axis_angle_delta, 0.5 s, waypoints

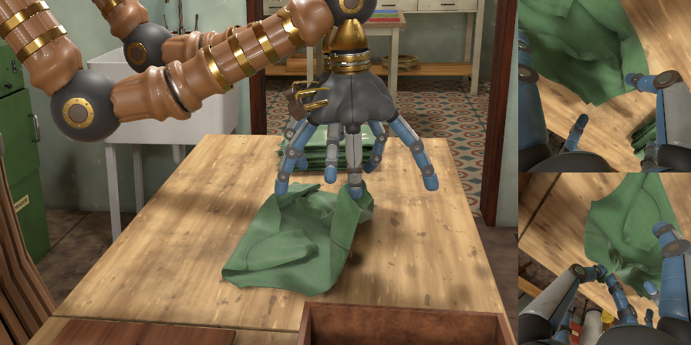R 712 -248 133, 5 -1 -100, 8 100 -1, 0, tips 0 -11 179, 116 0 177, 1 9 179, -116 0 177. L 699 2 84, -3 -4 -100, -99 13 2, 106, tips 0 63 179, 146 0 158, 0 -62 179, -146 0 158. Camera 611 -1205 500, -5 94 -34, 100 4 -3

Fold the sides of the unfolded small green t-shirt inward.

right gripper: 0.0; thumb: 0.0 2.8 -1.9; index: 0.1 0.0 0.0; middle: -0.1 -3.8 -3.0; ring: 0.0 0.0 0.0
left position: -0.1 0.1 -2.5; rotation: -0.11 0.00 -0.99 5.5; gripper: 11.9; thumb: 0.0 0.6 0.0; index: 0.0 0.0 0.0; middle: 0.0 -0.7 0.0; ring: 0.0 0.0 0.0
